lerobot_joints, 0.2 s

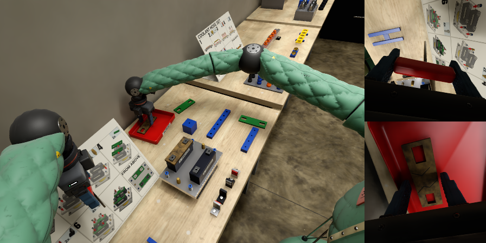R joints 100 18 -107 61 -75 82 -57, 1000 -80 32, 0 0 -100, -99 -13 0, 51. L joints 135 51 -123 99 -63 90 105, 756 349 279, 0 0 -100, 91 -42 0, 83. Torso joints 480. Base. Camera 376 408 738, 45 -56 -70, -83 -54 -11
{"right_j1.pos": 99.8, "right_j2.pos": 18.3, "right_j3.pos": -107.1, "right_j4.pos": 61.3, "right_j5.pos": -75.2, "right_j6.pos": 81.8, "right_j7.pos": -57.0, "right_grip.pos": 46, "left_j1.pos": 135.4, "left_j2.pos": 51.2, "left_j3.pos": -122.8, "left_j4.pos": 99.4, "left_j5.pos": -63.4, "left_j6.pos": 90.2, "left_j7.pos": 105.5, "left_grip.pos": 76, "t1.pos": 480.0, "forward.pos": 0.0, "left.pos": 0.0, "turn_left.pos": 0.0}

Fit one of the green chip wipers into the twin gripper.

{"right_j1.pos": 102.3, "right_j2.pos": 20.6, "right_j3.pos": -106.3, "right_j4.pos": 65.0, "right_j5.pos": -74.5, "right_j6.pos": 83.3, "right_j7.pos": -52.7, "right_grip.pos": 46, "left_j1.pos": 135.5, "left_j2.pos": 51.2, "left_j3.pos": -122.8, "left_j4.pos": 99.5, "left_j5.pos": -63.3, "left_j6.pos": 90.2, "left_j7.pos": 105.5, "left_grip.pos": 55, "t1.pos": 480.1, "forward.pos": 0.0, "left.pos": 0.1, "turn_left.pos": 0.0}
